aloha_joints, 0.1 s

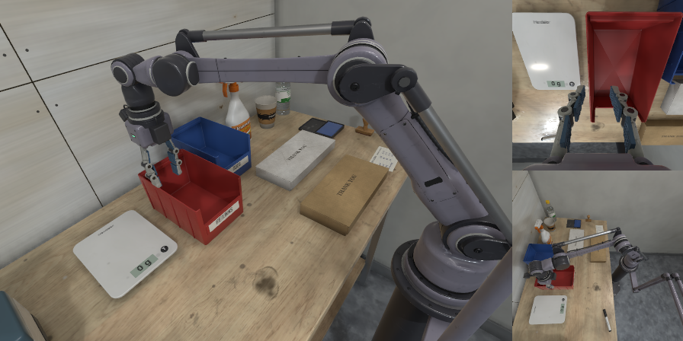R joints -19 42 93 0 90 20, 563 191 170, 0 -1 -100, -2 -100 1, 44. Camera 61 436 552, 53 -59 -61, -77 -63 -6
[-0.330, 0.727, 1.625, -0.006, 1.573, 0.348, 0.42]

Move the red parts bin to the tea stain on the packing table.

[-0.347, 0.755, 1.650, -0.006, 1.573, 0.353, 0.42]
